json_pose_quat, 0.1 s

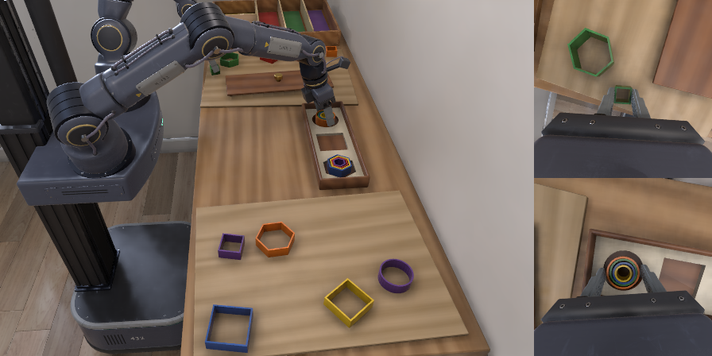R 661 34 33, 28 8 -96, 27 -96 0, 64. L 327 360 34, 28 7 -96, 23 -97 0, 29. Base. Camera 435 -1019 750, 4 74 -67, 100 -6 -1
{"right": {"position": [0.661, 0.034, 0.033], "rotation": [0.022, -0.980, -0.134, -0.148], "gripper": 0.064}, "left": {"position": [0.327, 0.360, 0.034], "rotation": [0.017, -0.983, -0.113, -0.146], "gripper": 0.029}, "base": [0.000, 0.000, 0.000]}

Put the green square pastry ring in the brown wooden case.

{"right": {"position": [0.663, 0.034, 0.045], "gripper": 0.071}, "left": {"position": [0.328, 0.360, 0.047], "rotation": [0.017, -0.983, -0.113, -0.147], "gripper": 0.024}}
